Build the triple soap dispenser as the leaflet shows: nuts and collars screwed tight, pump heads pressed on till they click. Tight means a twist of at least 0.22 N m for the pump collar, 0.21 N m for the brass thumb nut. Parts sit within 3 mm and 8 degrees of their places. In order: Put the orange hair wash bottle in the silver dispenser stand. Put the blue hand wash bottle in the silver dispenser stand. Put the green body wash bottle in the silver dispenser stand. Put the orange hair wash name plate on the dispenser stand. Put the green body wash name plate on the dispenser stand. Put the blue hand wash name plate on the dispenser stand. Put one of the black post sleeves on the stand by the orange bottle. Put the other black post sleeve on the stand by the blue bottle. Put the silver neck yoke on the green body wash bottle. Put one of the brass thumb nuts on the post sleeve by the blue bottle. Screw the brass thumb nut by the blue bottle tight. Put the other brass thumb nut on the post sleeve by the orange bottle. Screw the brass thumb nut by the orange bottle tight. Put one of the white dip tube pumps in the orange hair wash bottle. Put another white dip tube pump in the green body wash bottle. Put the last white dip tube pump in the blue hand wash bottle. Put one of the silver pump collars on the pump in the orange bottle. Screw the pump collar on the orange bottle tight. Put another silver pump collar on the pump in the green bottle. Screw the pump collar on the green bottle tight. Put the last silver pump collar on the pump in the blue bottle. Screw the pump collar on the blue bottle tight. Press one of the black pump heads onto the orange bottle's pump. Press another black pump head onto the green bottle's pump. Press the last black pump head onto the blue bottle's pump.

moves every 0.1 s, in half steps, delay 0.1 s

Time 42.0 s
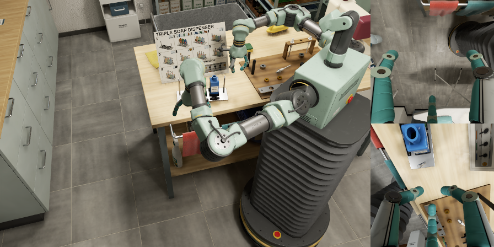C548 R559769590498600500557501582042t500472647i525514647m475514647e625708612 L501732465500600500572500569142t500582647i571459647m429459647e518702404

B458441499
B458440499
B459440499
B459441499
B460443500
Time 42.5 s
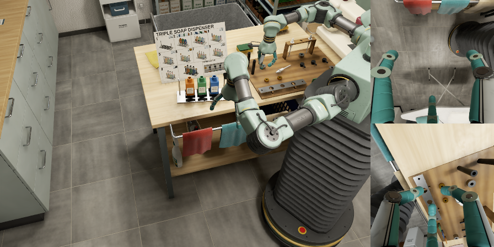C548 R598769597498600500558501582042t500472647i525514647m475514647e663708618 L540732472500600500572500569142t500582647i571459647m429459647e556702410

B461445500
B463447499
B465450499
B468454500
B471459500
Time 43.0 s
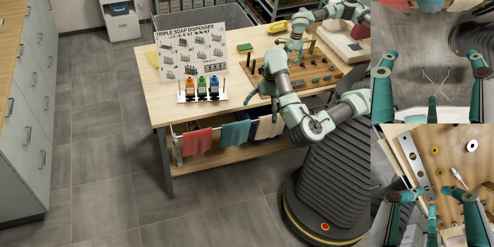C548 R633769602498600500558501582042t500472647i525514647m475514647e698708623 L574732477500600500572500569142t500582647i571459647m429459647e591702415

B474464499
B478469499
B482474500
B486480500
B490486500
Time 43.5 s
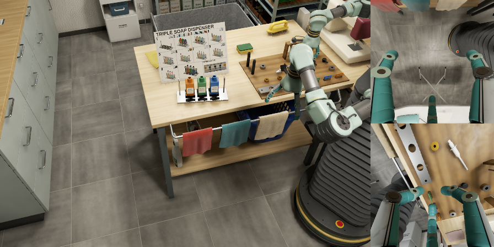C548 R654769605498600500558502582042t500472647i525514647m475514647e721708627 L595731480500600500572500569142t500582647i571459647m429459647e613702419

B495492500
hold
hold
hold
hold
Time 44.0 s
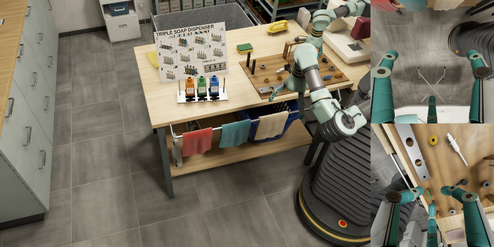C548 R657770606498600500558501582042t500472647i525514647m475514647e726708627 L598732481500600500573500569142t500582647i571459647m429459647e618702420

hold
hold
hold
hold
hold
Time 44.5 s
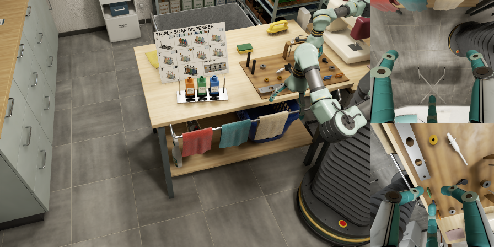C548 R657769606498600500558502582042t500472647i525514647m475514647e726708628 L599732481500600500573500569142t500582647i571459647m429459647e618702420

hold
hold
hold
hold
R524506501500490500500t500505500i496498500m505497500
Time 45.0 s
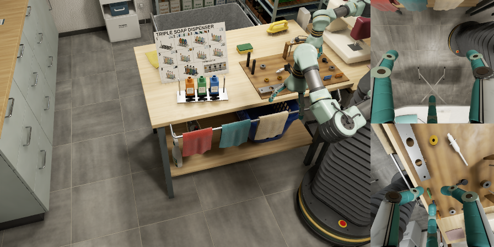C548 R657769606498600500558501582042t500472647i525514647m475514647e726708628 L598732481500600500572500569142t500582647i571459647m429459647e618702420

R547516502500480500500
R571528505500468500500t500505500i496498500m505497500
R587536505500458500500t500505500i495498500m505497500
R602540507500452498500i496498500
R608544506502450498500t500505498i493496497m507496497
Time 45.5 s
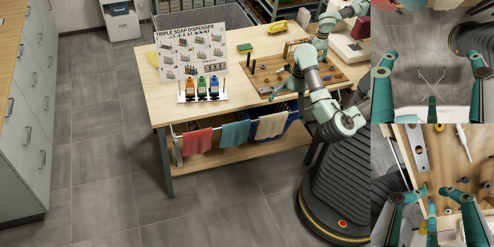C548 R667774606498600500543501590029t500478647i520512647m481511647e733709631 L598732481500600500572500569142t500582647i571459647m429459647e618702420

R610546508502450498500t500501500i498499500m501500500
R610548508500450498500
R612548510500448498500
R612546510500448498500
R610544510500448498500
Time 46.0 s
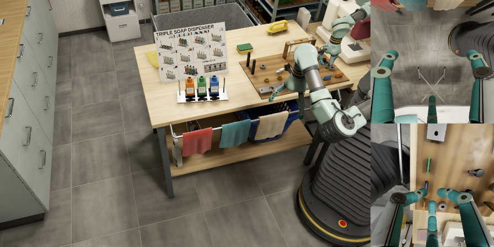C548 R688784608499600500509500600024t500480647i518510647m483510647e750712637 L598732481500600500573500569142t500582647i571459647m429459647e618702420

R604542509500450498500
R590536509500458498500
R573528505500466500500
R549518502500478500500
hold
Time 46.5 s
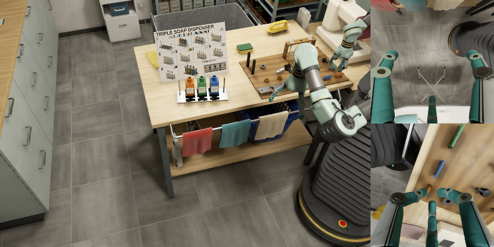C548 R706791610500600500480500598024t500480647i518510647m483510647e767714639 L598732481500600500573500569142t500582647i571459647m429459647e618702420

hold
hold
hold
hold
R515506504500498500500
R523516507500496500500
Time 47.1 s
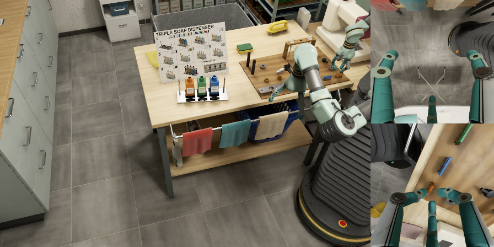C548 R708792610500600500476500597024t500480647i518510647m483510647e770715639 L598732481500600500573500569142t500582647i571459647m429459647e618702420

R523528505
R516536502
R512538498
R508538499
R506528497
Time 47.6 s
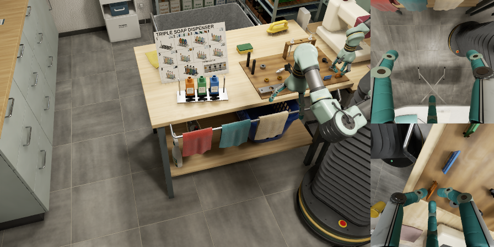C548 R711798611500600500475500597024t500480647i518510647m483510647e772717639 L598732481500600500573500569142t500582647i571459647m429459647e618702420

hold
hold
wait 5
R500498500
hold
hold
